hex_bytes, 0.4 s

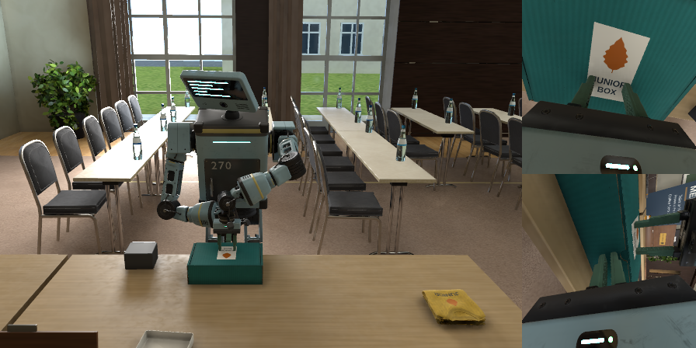R -139 882 1817, 1 37 -93, 2 -93 -37, 8. L -136 840 1725, 0 100 0, -100 0 -1, 50. Base. Camera 941, 0 29 96, 100 -1 0

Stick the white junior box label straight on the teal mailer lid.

800800800800800800EA87397FF8008008008008BC800800800
